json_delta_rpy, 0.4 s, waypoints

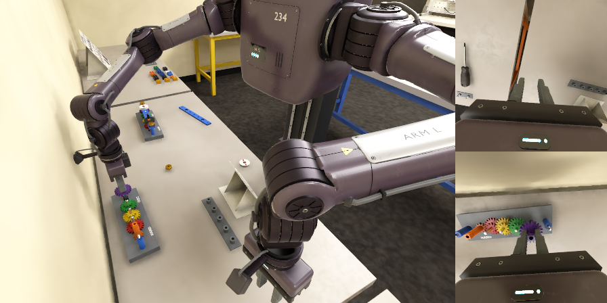R 539 -212 105, 0 -1 -100, -14 -99 1, 16. L 430 344 211, 0 0 -100, 0 -100 0, 28. Base. Camera 630 475 699, -49 -63 -60, -79 61 0

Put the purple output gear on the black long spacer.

{"right": {"position": {"x": -0.3, "y": -0.4, "z": -7.0}, "rotation": {"roll": 0.0, "pitch": -0.1, "yaw": 0.0}, "grip": 0.00}, "left": {"position": {"x": -0.1, "y": 0.3, "z": 0.0}, "rotation": {"roll": -0.2, "pitch": -0.2, "yaw": 0.0}}, "base": {"forward": 0.1, "left": 0.4, "turn_left": 0.0}}
